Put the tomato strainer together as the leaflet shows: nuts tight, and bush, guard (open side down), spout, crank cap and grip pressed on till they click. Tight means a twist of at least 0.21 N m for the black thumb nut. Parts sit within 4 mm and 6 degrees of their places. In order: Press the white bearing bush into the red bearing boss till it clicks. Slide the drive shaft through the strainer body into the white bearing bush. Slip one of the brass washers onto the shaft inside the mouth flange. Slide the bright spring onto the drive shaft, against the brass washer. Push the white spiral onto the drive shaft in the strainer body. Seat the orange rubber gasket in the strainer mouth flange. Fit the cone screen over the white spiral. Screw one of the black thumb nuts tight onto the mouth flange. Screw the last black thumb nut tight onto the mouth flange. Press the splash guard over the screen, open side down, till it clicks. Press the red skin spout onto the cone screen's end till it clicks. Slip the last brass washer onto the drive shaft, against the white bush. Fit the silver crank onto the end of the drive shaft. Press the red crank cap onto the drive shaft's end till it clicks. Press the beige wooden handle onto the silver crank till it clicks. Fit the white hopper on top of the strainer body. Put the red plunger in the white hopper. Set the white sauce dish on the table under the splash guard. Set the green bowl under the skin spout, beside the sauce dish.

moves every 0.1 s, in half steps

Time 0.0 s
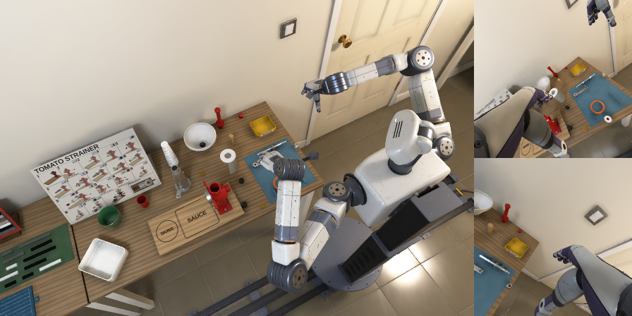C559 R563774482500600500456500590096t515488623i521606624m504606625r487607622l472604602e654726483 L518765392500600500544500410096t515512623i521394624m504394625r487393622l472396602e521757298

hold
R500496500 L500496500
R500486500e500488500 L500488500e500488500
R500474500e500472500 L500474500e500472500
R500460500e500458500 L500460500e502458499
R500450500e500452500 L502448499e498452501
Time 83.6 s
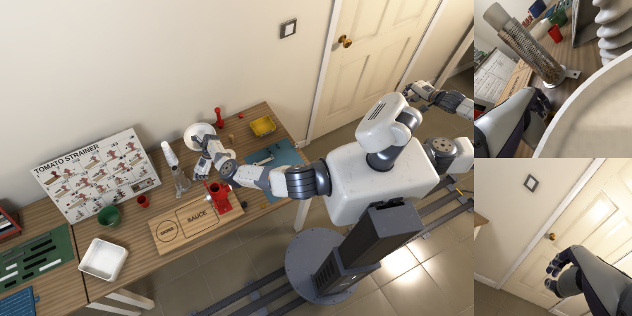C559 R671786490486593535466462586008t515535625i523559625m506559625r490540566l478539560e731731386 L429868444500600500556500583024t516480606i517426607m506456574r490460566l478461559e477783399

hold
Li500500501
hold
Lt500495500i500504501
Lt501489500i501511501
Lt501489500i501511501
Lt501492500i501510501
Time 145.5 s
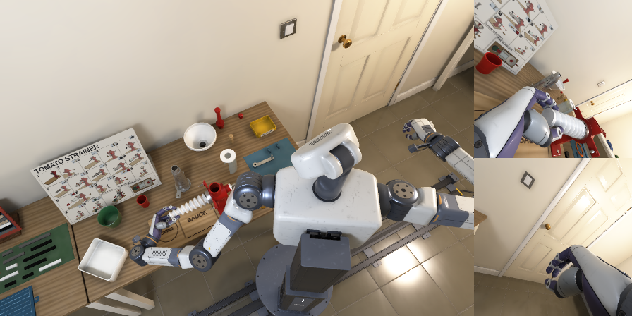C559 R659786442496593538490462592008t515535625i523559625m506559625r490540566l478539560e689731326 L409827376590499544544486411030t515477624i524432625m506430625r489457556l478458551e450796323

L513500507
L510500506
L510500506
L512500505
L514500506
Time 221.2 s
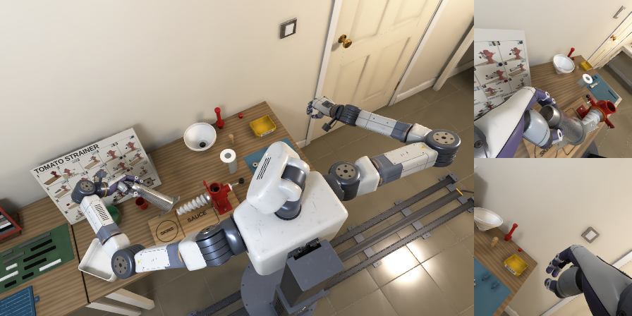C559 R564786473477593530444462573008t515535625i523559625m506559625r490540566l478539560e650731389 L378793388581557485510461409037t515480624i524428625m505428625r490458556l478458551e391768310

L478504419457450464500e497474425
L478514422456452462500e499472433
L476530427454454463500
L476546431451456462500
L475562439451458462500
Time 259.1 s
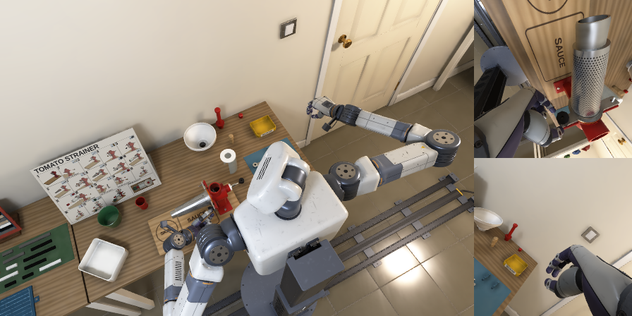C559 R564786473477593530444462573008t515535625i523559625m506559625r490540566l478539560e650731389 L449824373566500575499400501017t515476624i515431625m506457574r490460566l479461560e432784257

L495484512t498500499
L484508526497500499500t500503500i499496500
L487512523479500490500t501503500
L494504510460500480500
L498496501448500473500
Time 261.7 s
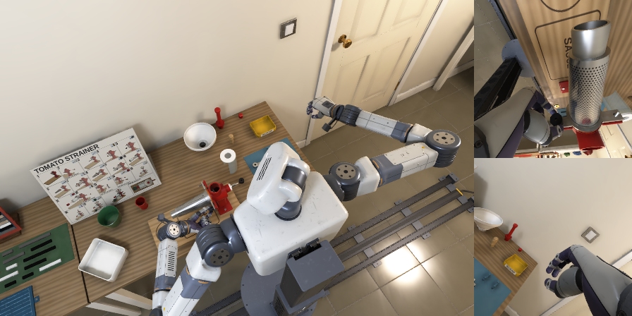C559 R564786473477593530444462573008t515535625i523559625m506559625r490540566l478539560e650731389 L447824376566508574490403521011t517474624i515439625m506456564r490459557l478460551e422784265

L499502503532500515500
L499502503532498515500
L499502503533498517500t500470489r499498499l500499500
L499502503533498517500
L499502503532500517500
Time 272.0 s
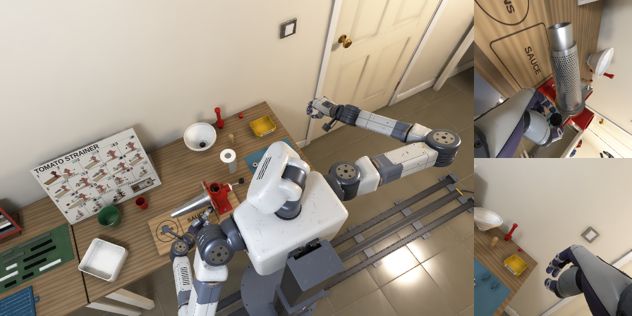C559 R564786473477593530444462573008t515535625i523559625m506559625r490540566l478539560e650730389 L446825377567483572518409463017t516476624i515431625m507457571r490459562l478460556e446791256

L494488519r500500502l500500502
L495504516r500500502
L501524502l501500501
L512526476l501500501
L522514459r500501501
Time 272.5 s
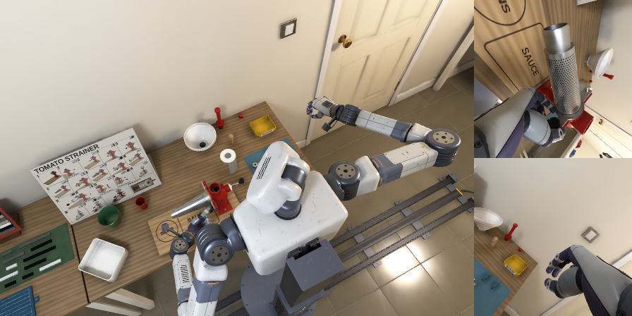C559 R564786473477593530444462574008t515535625i523559625m506559625r490540566l478539560e650730389 L446826378567483572517409462022t520481625i515431625m506457574r490459565l479460559e446792258

L522492459t495493499
L511472478t495492499
L493462508t499498500
L483470532
L475486547t501501500
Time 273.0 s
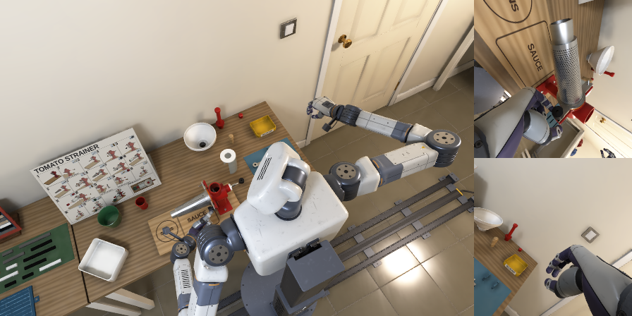C559 R564786473477593530444462573008t515535625i523559625m506559625r490540566l478539560e650731389 L448822374568484572517408464018t514474625i514426626m506457574r490460566l479460559e446788254

L475500551i502507500
L491528522t500501500i501509499
L504538491i500502500
L515532468
L522518455
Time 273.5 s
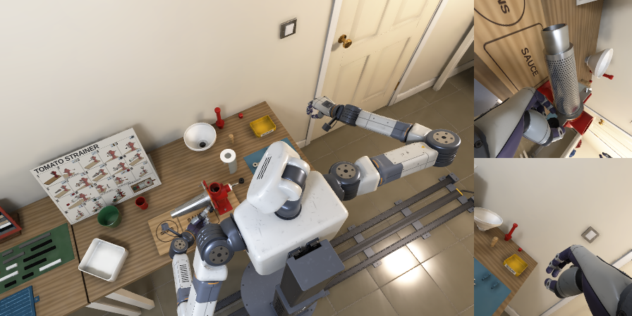C559 R564786473477593530444462574008t515535625i523559625m506559625r490540566l478539560e650730389 L446826378567483572517409462019t521479625i515432626m506457574r490460566l479460559e445792258

L518496457
L508476476t494493499
L495462507t499497499
L486468530t500499500
L480486544t501501500i500502499
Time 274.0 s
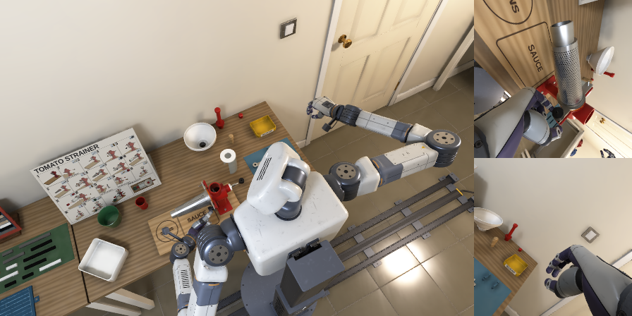C559 R564786473477593530444462573008t515535625i523559625m506559625r490540566l478539560e650731389 L447822374568484572517409464018t514474624i514425626m506457574r490460566l479460559e445788254

L479504547
L493528522i501508499
L507538492i500502500
L517530468
L523516457i500499500
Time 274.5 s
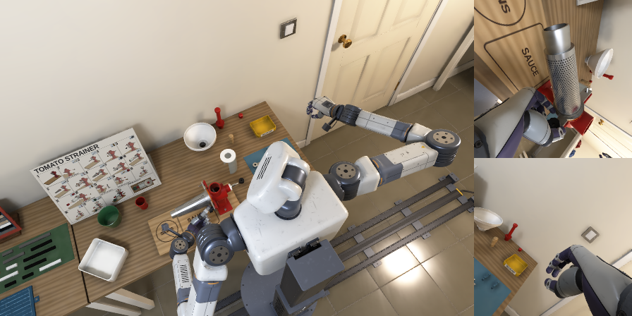C559 R564786473477593530444462573008t515535625i523559625m506559625r490540566l478539560e650730389 L446826378567483572517409462020t522480625i515432625m506457574r490460566l479460559e445792258

L519496459t492495499i500499500
L510480477t493495499i500497500
L495484507t499500499
L484496526491500496500t501503500i500496500
L487500523466502482500
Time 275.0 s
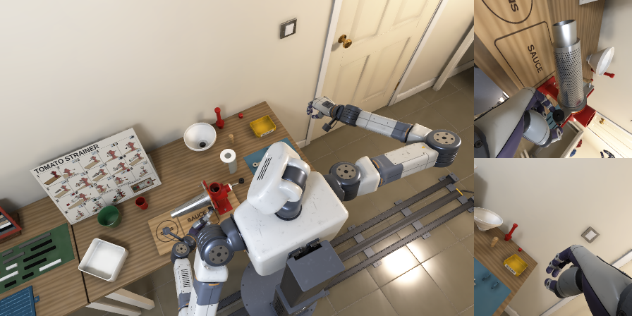C559 R564786473477593530444462573008t515535625i523559625m506559625r490540566l478539560e650730389 L447825375567484572517408464019t514477624i515429625m506457574r490460566l479460559e445789255

L495496507439502469500e396468520
L501494497422502462500t500501500
L501492497409500455500
L500492500410500456500t500495500i500505500
L498496501441500472500
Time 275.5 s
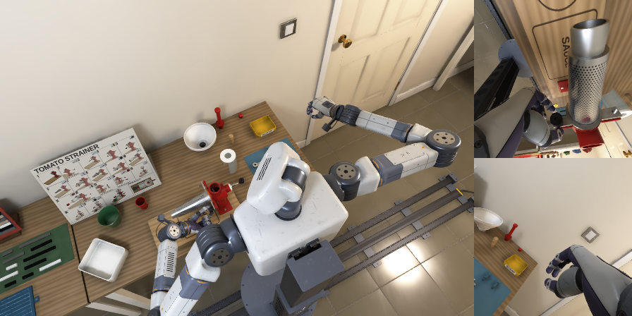C559 R564786473477593530444462573008t515535625i523559625m506559625r490540566l478539560e650731389 L447824376567510574485405526021t515478624i515428625m506457574r490460566l479460559e418781266

Li500505500
Lt500496500i500505500
Lt500501500i499505500
Li500505500
Li500505500
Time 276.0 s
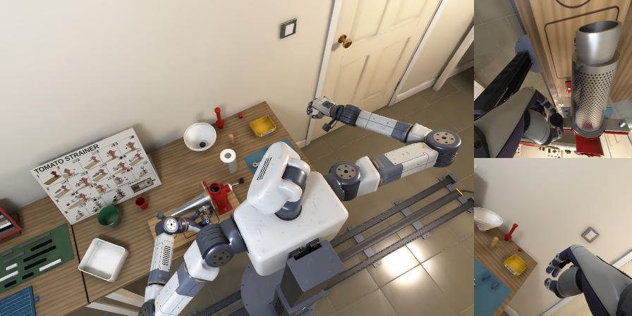C559 R564786473477593530444462573008t515535625i523559625m506559625r490540566l478539560e650730389 L447824376568515572481409536015t515476625i515436626m506457574r490460566l479460559e415781269

Li501506500
L500500500t500496499i500504499
Lt501484497i502514495m500500498r500499498l500500499
Lt502473492i504524489m501500497r500500497l500500497
Lt503469489i506529486r500500497
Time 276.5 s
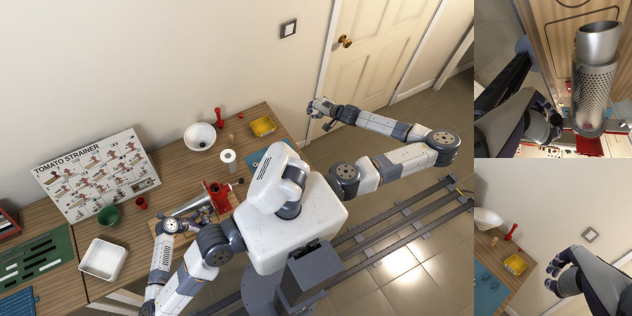C559 R564786473477593530444462573008t515535625i523559625m506559625r490540566l478539560e650731389 L447824376568515572481409536011t515474624i515439625m506457572r490460564l479460558e415781269

Lm500500497r500500497l501499498
Lt503469488i506530486m500500497r500500497l501499498
L500500500509500504500m500500497r500500497l501499498
L498502501521500510500m500500497r500500497l500500498
L500502500528500515500
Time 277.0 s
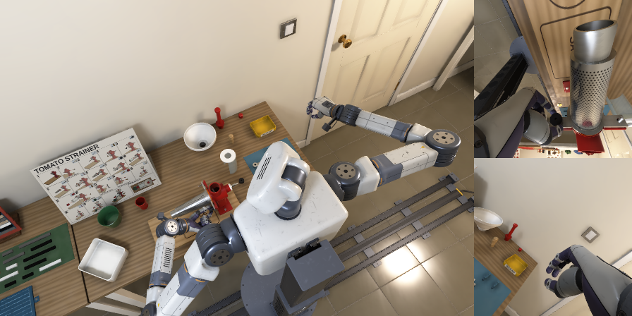C559 R564786473477593530444462573008t515535625i523559625m506559625r490540566l478539560e650730389 L447824376567511573485405529011t517473624i515439625m507456567r490460559l479459554e416781267

L500504500532500517500m500500497r500499497l500500498
L498504501533498517500
L496504502533498517500t498469488m500500497l500499498
L496502502527498513500
L497502504521500510500t495469488m500499498r500499499l500499499
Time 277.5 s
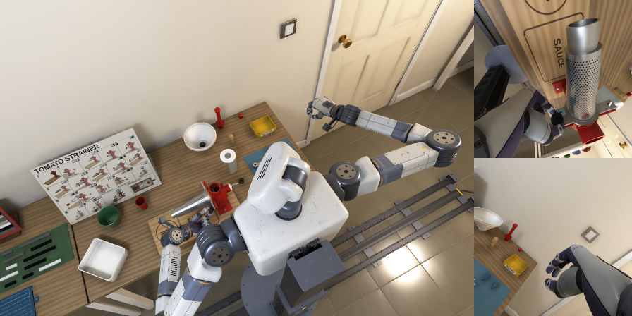C559 R564786473477593530444462573008t515535625i523559625m506559625r490540566l478539560e650731389 L447825376566502575497400505011t521474624i515439625m507456564r490459557l478458551e425782260

L496502505514500506500
L498500501497500499500
Lt494468488m500499500r499498499
hold
Lt493468488
hold
Lt497475492i504524490
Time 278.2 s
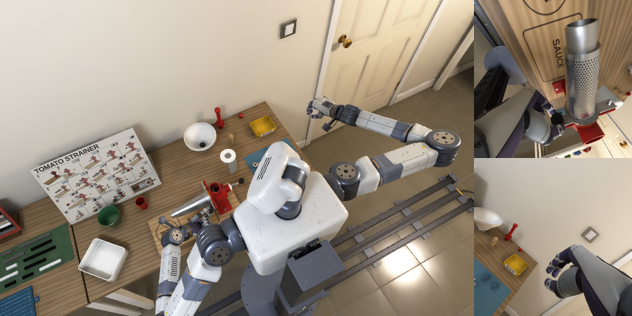C559 R564786473477593530444462573008t515535625i523559625m506559625r490540566l478539560e650731389 L447825376567502575497400506012t520474625i515439625m507455563r489457556l478458551e425782260

Lt497490498i502510497
Lt500501500i499499500
Lt499502500i496497500
L494500501t499504500i498495500
L481498485503502501500t497511499i498486499m500501504r500501502l500500502
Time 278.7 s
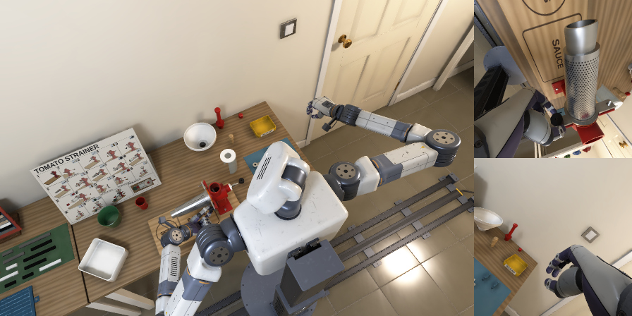C559 R564786473477593530444462573008t515535625i523559625m506559625r490540566l478539560e650731389 L447825376567502575497400505017t521477625i516435626m507455563r489457556l478458551e425782260

L466492468503506505500t496507499i499486499m500501506r500502506l501502505
L459466474508520520500t496503500i500492500m500500506r500501504l501503505
L461436493516536535500t497499500m499500506r500502506l501502505
L469418518519548546500m499501505r500501505l500500503
L480418535520550548500m500501504r501502503l500500502
